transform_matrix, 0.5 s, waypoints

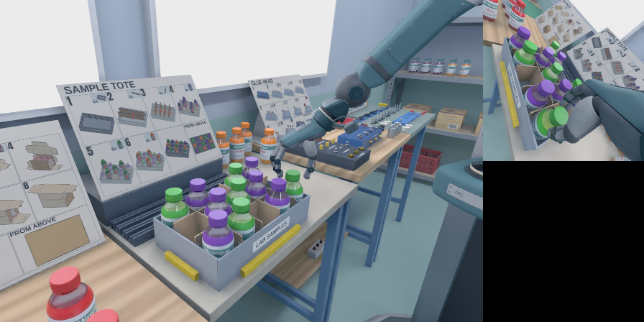R 461 -256 110, 0 0 -100, 83 -56 0, 50, tips 15 14 124, 21 80 126, 4 79 125. Base. Camera 888 293 412, -42 -83 -37, -90 44 3
matrix: 0.563 0.826 0.002 0.461 0.826 -0.563 -0.002 -0.256 -0.001 0.003 -1.000 0.110; gripper: 0.050; thumb: 0.015 0.014 0.124; index: 0.021 0.080 0.126; middle: 0.004 0.079 0.125
base: 0.000 0.000 0.000

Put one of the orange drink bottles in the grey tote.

matrix: 0.563 0.826 0.002 0.461 0.826 -0.563 -0.003 -0.255 -0.001 0.003 -1.000 0.124; index: 0.021 0.079 0.126; middle: 0.004 0.080 0.125
